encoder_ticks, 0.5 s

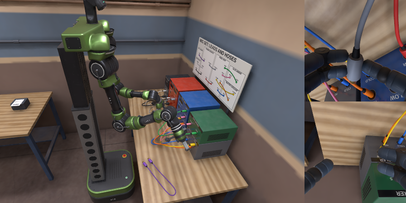R joints 34 7 119 -16 -84 -130, 496 -489 311, 36 7 -93, -18 98 0, 59, tips 0 -39 137, 12 38 138, -12 37 138. L joints -37 5 97 -37 -79 -97, 504 -24 159, 17 -20 -96, 76 65 0, 16, tips 0 16 128, 12 -17 130, -12 -16 130. Torso joints 754. Base. Camera 144 -1079 1061, 20 80 -56, 98 -21 4
2431,2131,3399,1871,1093,568,59,0,-39,137,12,38,138,-12,37,138,1631,2100,3148,1632,1149,945,16,0,16,128,12,-17,130,-12,-16,130,754,0,0,2048

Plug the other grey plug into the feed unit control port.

2431,2131,3399,1872,1093,568,59,0,-39,137,12,38,138,-12,37,138,1658,2192,3065,1583,1008,1065,1,0,14,127,12,-14,129,-12,-13,128,754,0,0,2048
